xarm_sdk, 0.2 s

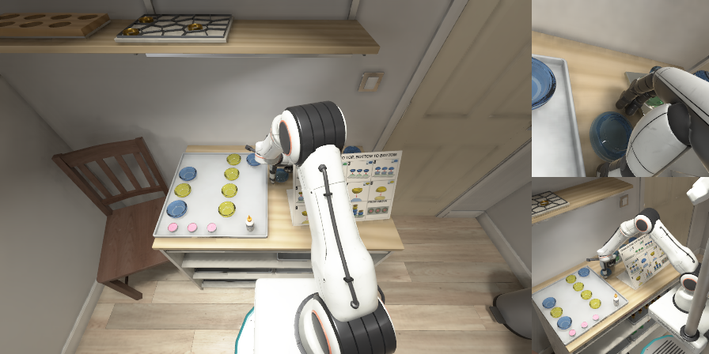R 707 80 21, 1 -1 -100, 76 -64 1, 98, tips 21 7 177, 33 126 178, 9 126 178, -14 57 94, -30 55 85. Base. Head 0 50. Camera 19 157 828, 64 0 -77, 0 -100 0
arm.set_servo_cartesian([707.1, 80.5, 21.0, 179.5, 0.1, 49.9])
arm.set_gripper_position(611)
arm.move_thumb(20.9, 7.0, 176.7)
arm.move_index(33.5, 126.3, 178.1)
arm.move_middle(8.8, 126.2, 178.0)
arm.move_ring(-13.9, 56.9, 93.9)
arm.move_little(-30.1, 55.5, 84.6)
base.move(0.0, 0.0, 0.0)
head.move(-0.1, 50.5)

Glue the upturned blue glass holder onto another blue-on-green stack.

arm.set_servo_cartesian([707.9, 81.0, 21.9, 179.5, 0.1, 49.9])
arm.move_thumb(21.0, 7.1, 176.7)
arm.move_index(33.7, 126.0, 178.1)
arm.move_middle(8.7, 126.0, 178.0)
arm.move_ring(-13.9, 57.2, 93.4)
arm.move_little(-29.9, 55.6, 84.6)
base.move(0.1, 0.0, 0.0)
